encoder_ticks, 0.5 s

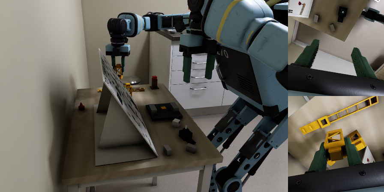R joints 109 52 -82 99 84 -92 -22, 527 -289 131, 1 0 -100, -93 36 -1, 33. L joints 110 53 -61 133 -78 110 1, 363 223 249, 0 1 -100, -98 -17 0, 66. Torso joints 392. Base. Camera 668 781 456, -23 -89 -40, -97 25 1
3288,2636,1118,3179,3007,1006,1801,33,3303,2645,1352,3556,1165,3305,2060,66,392,0,0,2048

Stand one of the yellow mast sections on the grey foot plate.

3286,2604,1128,3401,3020,973,1976,0,3303,2645,1352,3556,1165,3305,2060,66,392,0,0,2048
